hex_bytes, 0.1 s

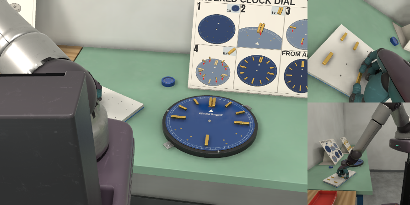R -224 803 1117, 0 100 0, 60 0 80, 13, tips 17 27 106, 18 66 107, 7 43 71, -10 40 63, -21 39 57. Base. Camera 812, -1 58 82, 100 2 0

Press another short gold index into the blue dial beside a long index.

8017FE7DF800800800FFF8068107FA8057F48018008007F18008007EF800800800800800800
